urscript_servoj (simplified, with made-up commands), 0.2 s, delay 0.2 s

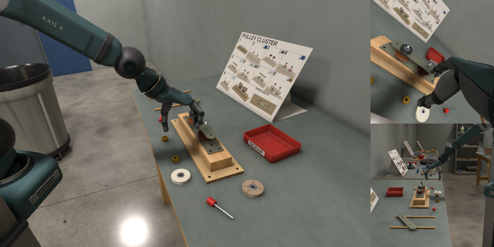R joints 66 6 123 14 0, 269 -440 136, 1 0 -100, 40 -92 0, 76, tips 15 1 125, 21 92 125, 4 92 125. Torso joints 580. Base. Camera -323 -593 505, 84 20 -51, 19 -98 -7
servoj([1.1583, 0.1074, 2.1426, 0.2412, 0.0061])
rq_move(53)
set_thumb([0.015, 0.001, 0.125])
set_index([0.021, 0.092, 0.125])
set_middle([0.004, 0.092, 0.125])
set_torso([0.580])
set_base([0.000, 0.000, 0.0000])

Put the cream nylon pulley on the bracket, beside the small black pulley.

servoj([1.2818, 0.1324, 2.2496, 0.1133, -0.0033])
set_base([0.000, 0.000, 0.0002])
